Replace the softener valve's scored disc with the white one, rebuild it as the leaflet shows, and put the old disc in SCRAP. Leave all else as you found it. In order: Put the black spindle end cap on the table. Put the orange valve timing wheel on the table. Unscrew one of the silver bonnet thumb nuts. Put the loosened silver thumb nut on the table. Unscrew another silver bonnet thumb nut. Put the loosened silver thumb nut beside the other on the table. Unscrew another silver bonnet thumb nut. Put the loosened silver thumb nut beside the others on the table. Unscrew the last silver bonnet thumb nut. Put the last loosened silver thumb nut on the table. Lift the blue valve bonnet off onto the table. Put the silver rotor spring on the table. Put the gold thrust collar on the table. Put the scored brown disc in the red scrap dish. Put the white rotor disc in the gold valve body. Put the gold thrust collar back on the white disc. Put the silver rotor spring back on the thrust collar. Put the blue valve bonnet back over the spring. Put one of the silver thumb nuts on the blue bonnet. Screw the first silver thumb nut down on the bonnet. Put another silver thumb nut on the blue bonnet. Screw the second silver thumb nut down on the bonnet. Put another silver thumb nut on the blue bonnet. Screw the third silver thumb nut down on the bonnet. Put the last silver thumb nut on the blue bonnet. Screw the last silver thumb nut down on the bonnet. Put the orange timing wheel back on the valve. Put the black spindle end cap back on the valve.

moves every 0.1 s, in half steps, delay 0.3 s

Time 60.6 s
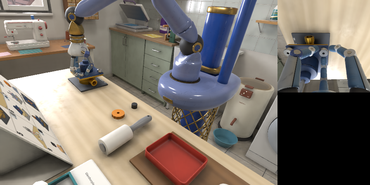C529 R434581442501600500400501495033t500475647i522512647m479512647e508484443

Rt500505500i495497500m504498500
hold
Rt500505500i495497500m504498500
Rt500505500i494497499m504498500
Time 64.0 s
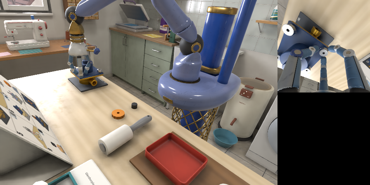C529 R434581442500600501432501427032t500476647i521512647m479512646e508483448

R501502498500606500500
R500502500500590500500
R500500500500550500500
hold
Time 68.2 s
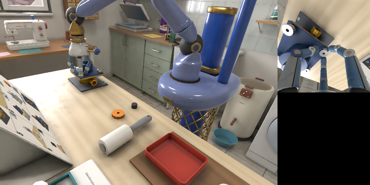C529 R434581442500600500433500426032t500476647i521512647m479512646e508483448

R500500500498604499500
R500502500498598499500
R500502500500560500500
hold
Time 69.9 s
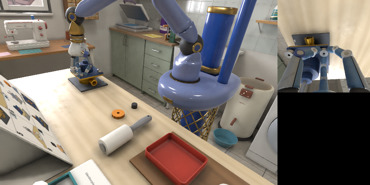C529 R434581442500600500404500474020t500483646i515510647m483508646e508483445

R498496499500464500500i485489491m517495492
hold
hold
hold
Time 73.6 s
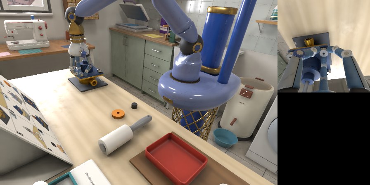C529 R434581441501600500400501497023t500480647i515509647m482511647e508484443

R500498500500410500500t500509496i490493494m512495494
R500498500500452500500t500510496i489492494m513494494
Rt500511495i488491493m514493493
hold
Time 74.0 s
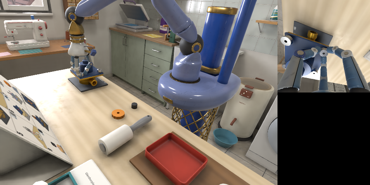C529 R434581442501600500425501434020t500482646i515509646m484509646e507483448

hold
Rm513494493
hold
hold
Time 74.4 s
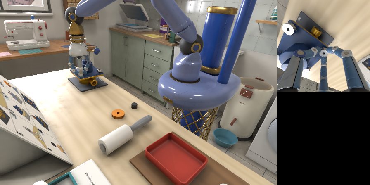C529 R434581442501600500433501425020t500482647i515509647m484509647e507483449

Rt500506498i493495497m508497497
Rt500501500i499500500m501500500
Rt500499500i501500500m499500500
R500498500t500499500i501501500m499501500
Rt500498499i502501499m498501499
Rt500498499i502501499
Rt500496500i503502500m497502500
Rt500497500m498501500
Ri502501500
Rt500499500i502500500
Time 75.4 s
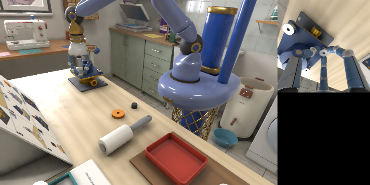C529 R434581442501600500433501425027t500479646i518511646m481511646e507483449

R500500500500520500500
R500502500500564500500
R500502500500598500500m499501500
R500502500500610500500
R500500500500590500500
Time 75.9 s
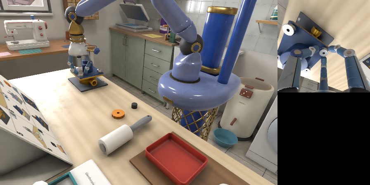C529 R434581442501600500425501434031t500476646i521512646m480511646e508483447

R500500500500548500500
hold
hold
Rt500502500i498499500m501499500
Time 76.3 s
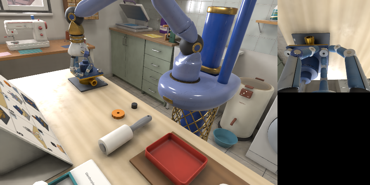C529 R434581442501600500400501497032t500476647i521512646m479512646e508484443

Rt500505500i496498500m503498500
hold
Rt500505500i496498500m504498500
Rt500505500i496498500m504498500
Rt500499500i496498500m504498500
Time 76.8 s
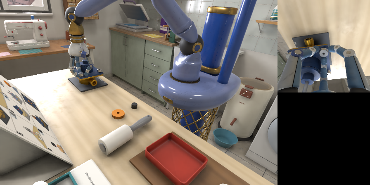C529 R434581442501600500400501499027t500480647i519510646m481511646e508484443

R500500500500496500500t500502499i499499499m501499499
R500500500500460500500t500506497i494496497m506496497
R500498500500416500500t500511495i489494494m511494494
R500498500500392500500t500512495i487492493m513493493
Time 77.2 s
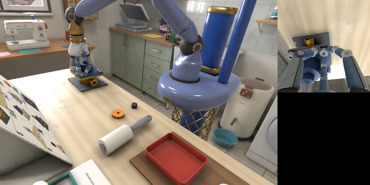C529 R434581442501600500400501498022t500481647i516509647m483510647e508484443

R500496500500392500500
R500496500499430502500
hold
R500496500500496500500
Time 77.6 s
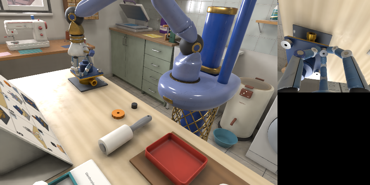C529 R434581442501600500419501441019t500483646i514509646m484509646e507483448

hold
Ri489491494m513494494
hold
hold
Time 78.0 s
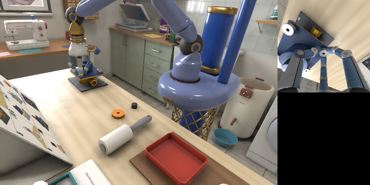C529 R434581442501600500434501425019t500483647i514509646m484509646e507483449

R500500500
hold
hold
hold
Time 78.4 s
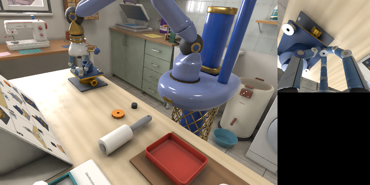C529 R434581442501600500433501425019t500483647i515508646m484509646e507483449

Rt500507497i492495496m508495496
Rt500502499i498499499m502499499
Rt500499500i501500500m499500500
Rt500499500i501501500m499501500
Rt500498500i502501500m498501500
Rt500498500i502501500m498501500
Rt500496500i503502500m497502500
Ri503502500m498501500
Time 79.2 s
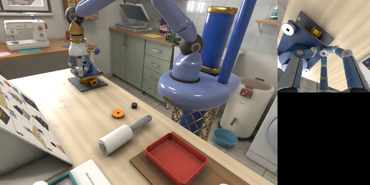C529 R434581442501600500433501425024t500480647i517510647m482511646e507483449

hold
Rm499500500
R500498500500514500500
R500498500500554500500
R500498500500592500500
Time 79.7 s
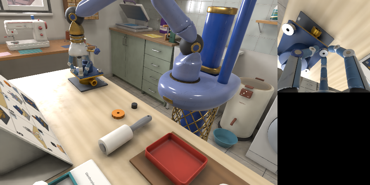C529 R434581442501600500433501425031t500477647i520511647m480512646e507483449

R500500500500610500500
R500502500500598500500
R500502500500556500500
R500500500500518500500
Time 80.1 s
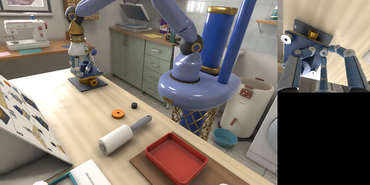C529 R434581442501600500407501464031t500477647i520512647m480512646e508483445

hold
hold
Rt500505500i497498500m503498500
Rt500506500i496498500m504498500
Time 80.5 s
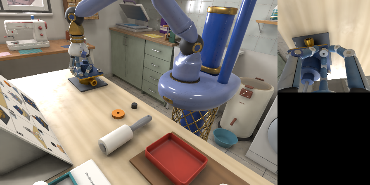C529 R434581442501600500400501499031t500477647i520512647m480512646e508484443

Rt500506500i496498500m504498500
Rt500506500i495498500m504498500
Rt500501500i496497500m499500500
Rt500502499i499499500m501499500
Rt500506497i494497497m506496497
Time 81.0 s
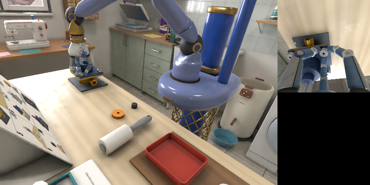C529 R434581442501600500400501499023t500482647i517510647m482510647e508484443

Rt500509496i492495495m510494495
R500500500500488500500i491495495
R500498500500446500500t500509496i491495495m510494495
R500496500500406500500
R499496502500390500500t500510496i491494495m512495495
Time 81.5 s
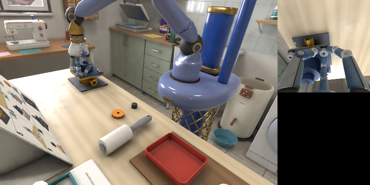C529 R434581442501600500400501498020t500483647i515509646m483510646e508484443

R500496500500402500500t500511495i490493494m513494494
R500496500500444500500t500512494i488492493m514493493
hold
R498496499500498500500
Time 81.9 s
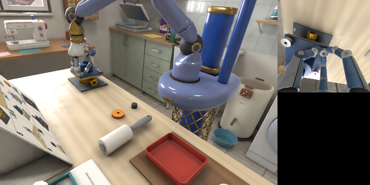C529 R434581442501600500422501437019t500483647i515509646m483509646e507483448

hold
hold
R500500500
hold
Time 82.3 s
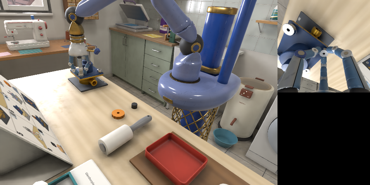C529 R434581442501600501434501425019t500483647i515508646m484509646e507483449

hold
hold
R500500500
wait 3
Rt500510495i489494494m512494494
Rt500504498i495497498m505497498
Rt500499500i501500500m499500500
Rt500499500
Rt500499500i501501500m499501500
Rt500498500i502501500m498501500
Rt500495500i504502500m496502500
Rt500495500i504502500m496502500
